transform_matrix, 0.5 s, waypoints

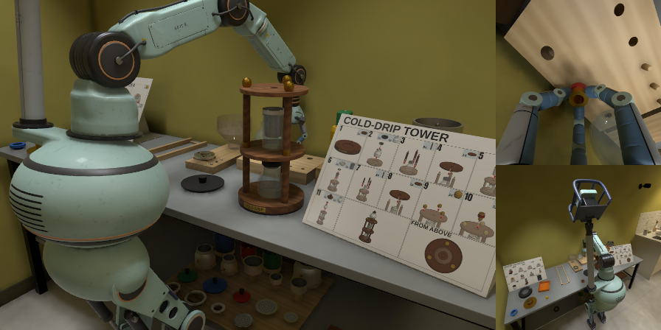R 607 -153 74, 4 0 -100, -37 93 -1, 23, tips 0 -20 146, 18 9 146, -16 11 145. Base. Camera -593 -742 473, 79 51 -34, 54 -84 0
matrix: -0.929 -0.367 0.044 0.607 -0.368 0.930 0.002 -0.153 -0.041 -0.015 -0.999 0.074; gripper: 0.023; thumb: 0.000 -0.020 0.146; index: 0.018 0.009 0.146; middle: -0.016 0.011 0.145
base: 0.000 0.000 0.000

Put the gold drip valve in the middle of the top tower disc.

matrix: -0.929 -0.368 0.049 0.607 -0.368 0.930 0.001 -0.153 -0.046 -0.018 -0.999 0.107; gripper: 0.008; thumb: 0.000 -0.010 0.141; index: 0.000 0.001 0.137; middle: -0.004 0.001 0.138
